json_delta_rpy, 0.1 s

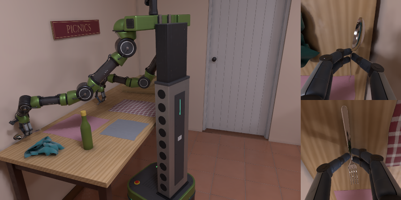R 612 71 49, 0 0 -100, -95 -32 0, 2, tips 0 -10 145, 12 9 147, -12 9 146. L 491 757 53, 0 0 -100, 98 21 0, 0, tips 0 7 144, 12 -6 146, -12 -7 146. Base. Camera -963 1207 726, 62 -71 -34, -76 -65 -3

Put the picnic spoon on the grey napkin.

{"right": {"position": {"x": 0.1, "y": 0.1, "z": 2.0}, "grip": 0.00}, "left": {"position": {"x": -0.2, "y": 0.0, "z": 1.8}}}
